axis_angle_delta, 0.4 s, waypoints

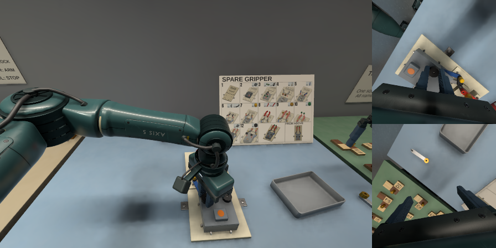R 424 -597 132, 0 0 -100, 58 82 0, 110. L 346 -70 61, 0 0 -100, 89 45 0, 23. Base. Camera 118 -5 442, 84 -5 -54, -6 -100 0

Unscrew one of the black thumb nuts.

right position: 0.0 0.0 0.0
left rotation: 0.00 0.00 1.00 50.6; gripper: 0.0
base: 0.0 0.0 0.0
